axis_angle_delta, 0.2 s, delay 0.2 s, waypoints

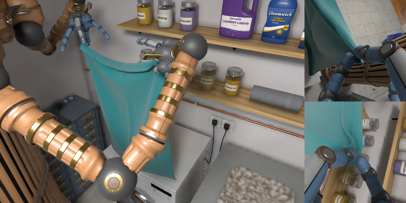R 624 -33 1649, -15 85 -50, 75 43 50, 1, tips 0 -7 177, 116 0 177, 0 14 178, -124 0 174. L 310 280 1659, 7 -78 -62, -21 -62 76, 0, tips 0 11 176, 116 0 177, 3 -9 175, -115 0 177. Camera 445 -861 2014, 14 83 -55, 98 -19 -3

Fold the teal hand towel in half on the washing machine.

right position: -0.1 -0.1 3.0; rotation: 0.91 -0.10 -0.39 0.1; gripper: 0.0; thumb: 0.0 1.8 -1.2; index: 0.0 0.0 0.0; middle: 0.0 -2.9 -2.1; ring: -0.6 0.0 -0.4
left position: 0.0 0.0 2.9; rotation: 0.53 0.60 0.60 0.3; gripper: 0.0; thumb: 0.0 -1.7 -1.1; index: 0.0 0.0 -0.1; middle: -0.4 2.4 -1.8; ring: 0.0 0.0 0.0
